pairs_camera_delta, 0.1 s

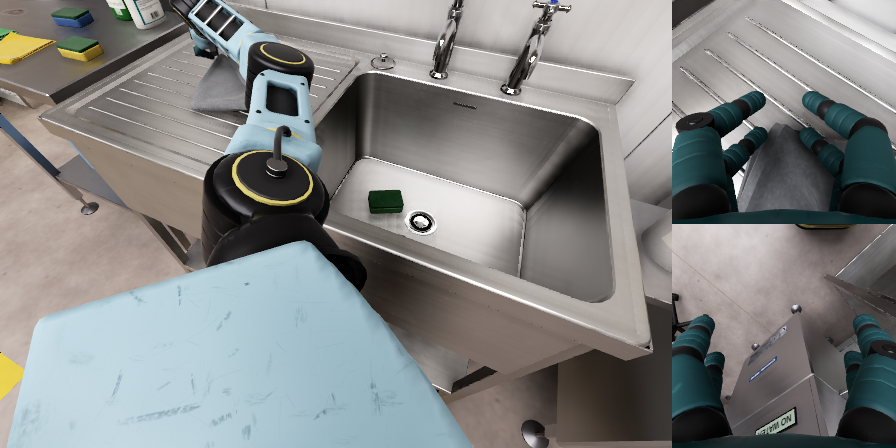R 427 301 109, 0 60 80, -34 -75 56, 112, tips 19 -66 131, 19 66 131, -19 66 131, -19 -66 131. L -306 -462 780, -18 -22 96, 97 -19 14, 30, tips 19 23 131, 19 -23 131, -19 -23 131, -19 23 131. Camera 1301, 0 -59 -80

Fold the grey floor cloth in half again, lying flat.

R: position x=+0 y=+0 z=+0 rotation rx=+0.1 ry=+0.0 rz=+0.0 thumb thumb_x=+0 thumb_y=+0 thumb_z=+0 index index_x=+0 index_y=+0 index_z=+0 middle middle_x=+0 middle_y=+0 middle_z=+0 ring ring_x=+0 ring_y=+0 ring_z=+0 | L: position x=-1 y=+9 z=+4 rotation rx=+0.9 ry=+3.9 rz=+5.4 grip=+1 thumb thumb_x=+0 thumb_y=+0 thumb_z=+0 index index_x=+0 index_y=+0 index_z=+0 middle middle_x=+0 middle_y=+0 middle_z=-1 ring ring_x=+0 ring_y=+0 ring_z=-1
